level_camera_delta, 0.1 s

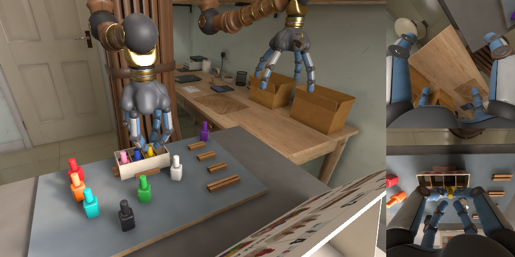R -118 334 521, 0 100 0, 95 0 -31, 28, tips 0 -24 179, 23 0 178, 0 23 179, -24 0 179. L 335 227 793, 0 100 -1, -79 -1 -61, 195, tips 0 110 179, 110 0 179, 0 -110 179, -110 0 179. Camera 445, 1 49 87, 100 -2 0

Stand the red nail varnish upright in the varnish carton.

R494486498500501500503t500499500i502500500m500502500r498500500 L500500500
